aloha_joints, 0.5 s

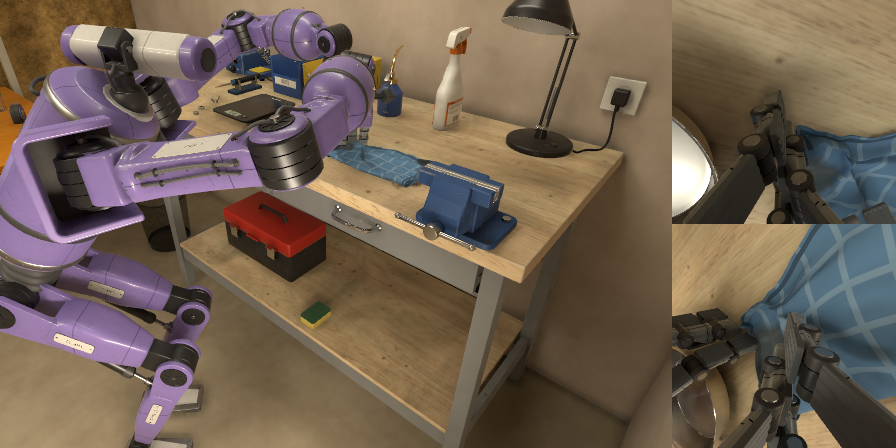R joints 135 51 -76 93 -69 62 71, 621 156 948, 5 56 -83, 0 -83 -56, 0. L joints 142 90 -91 107 103 -86 121, 611 253 918, 12 -1 -99, 96 -27 12, 0. Torso joints 234. Camera 517 -917 1397, 5 83 -55, 100 -6 0
[2.475, 1.572, -1.587, 1.872, 1.796, -1.507, 2.116, 0.00, 2.360, 0.897, -1.327, 1.623, -1.211, 1.084, 1.244, 0.00, 0.234]

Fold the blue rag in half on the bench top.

[2.472, 1.570, -1.589, 1.874, 1.792, -1.507, 2.118, 0.00, 2.334, 0.880, -1.343, 1.634, -1.244, 1.049, 1.258, 0.00, 0.234]
